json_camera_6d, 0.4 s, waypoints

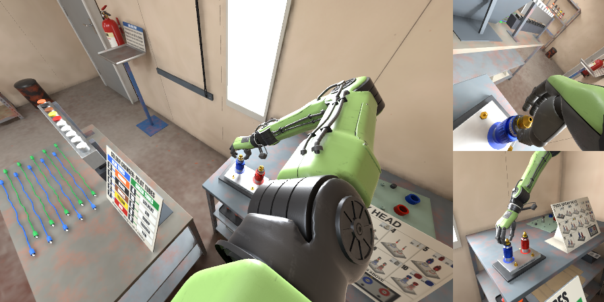R 66 24 833, 2 55 84, -93 -30 22, 32, tips 15 23 125, 24 70 125, 6 71 125, -10 40 66. Base. Head -52 50. Camera 1641, 0 -64 -77
{"arm": {"position": [0.066, 0.024, 0.833], "rotation": [-0.371, 0.781, -0.503, -0.928, -0.299, 0.221], "gripper": 0.032, "thumb": [0.015, 0.023, 0.125], "index": [0.024, 0.070, 0.125], "middle": [0.006, 0.071, 0.125], "ring": [-0.010, 0.040, 0.066]}, "base": [0.000, 0.000, 0.000], "head": [-0.909, 0.873]}

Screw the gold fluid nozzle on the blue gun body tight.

{"arm": {"position": [0.066, 0.024, 0.833], "rotation": [-0.370, 0.780, -0.504, -0.929, -0.298, 0.221], "gripper": 0.021, "thumb": [0.015, 0.029, 0.125], "index": [0.024, 0.065, 0.125], "middle": [0.006, 0.066, 0.125], "ring": [-0.010, 0.040, 0.066]}, "base": [0.000, 0.000, 0.000], "head": [-0.909, 0.873]}
